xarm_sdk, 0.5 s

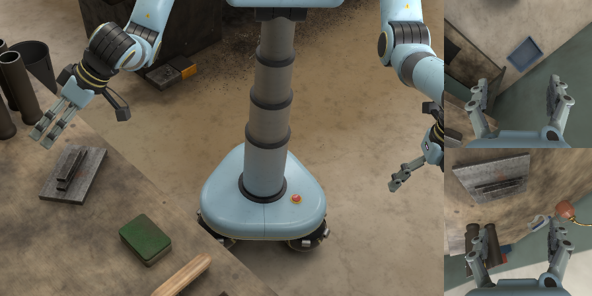R 508 -500 149, 17 -63 -76, 94 -12 31, 104. L 616 241 100, 0 0 -100, 0 100 0, 104. Camera 1181 -143 799, -69 -1 -72, -2 100 0
right.set_servo_cartesian([508.1, -499.9, 149.1, 157.6, 34.9, 69.5])
right.set_gripper_position(848)
left.set_servo_cartesian([616.0, 240.8, 100.0, -180.0, -0.1, -180.0])
left.set_gripper_position(850)

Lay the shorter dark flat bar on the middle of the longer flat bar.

right.set_servo_cartesian([508.6, -500.2, 159.3, 154.5, 35.1, 67.2])
left.set_servo_cartesian([616.2, 240.6, 100.0, -180.0, 0.0, -180.0])
